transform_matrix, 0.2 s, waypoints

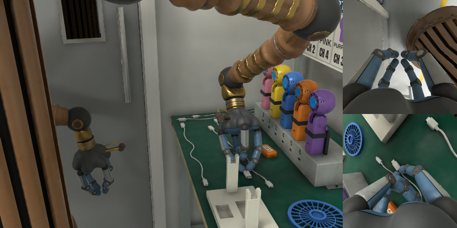R 523 -100 817, -28 -52 -81, 38 71 -59, 0, tips 0 35 115, 11 -1 178, 0 -7 139, -12 -1 178. L 205 281 670, 16 0 -99, 34 -94 6, 16, tips 0 18 179, 18 0 178, 0 -18 179, -17 0 178. Base. Camera -193 -755 1386, 52 76 -38, 81 -58 -4
right matrix: -0.885 0.376 -0.275 0.523 0.466 0.715 -0.521 -0.100 0.000 -0.590 -0.808 0.817; gripper: 0.000; thumb: 0.000 0.035 0.115; index: 0.011 -0.001 0.178; middle: 0.000 -0.007 0.139; ring: -0.012 -0.001 0.178
left matrix: 0.928 0.337 0.157 0.205 0.341 -0.940 -0.003 0.281 0.147 0.056 -0.988 0.670; gripper: 0.016; thumb: 0.000 0.018 0.179; index: 0.018 0.000 0.178; middle: 0.000 -0.018 0.179; ring: -0.017 0.000 0.178
base: 0.000 0.000 0.000

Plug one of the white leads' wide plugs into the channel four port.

right matrix: -0.884 0.376 -0.277 0.521 0.467 0.714 -0.521 -0.102 0.002 -0.590 -0.807 0.816; thumb: 0.000 0.035 0.122; index: 0.015 0.002 0.180; middle: 0.000 -0.013 0.130; ring: -0.013 0.001 0.180
left matrix: 0.929 0.337 0.157 0.205 0.341 -0.940 -0.003 0.281 0.146 0.057 -0.988 0.670; thumb: 0.000 0.017 0.178; index: 0.018 0.000 0.179; ring: -0.018 0.000 0.178
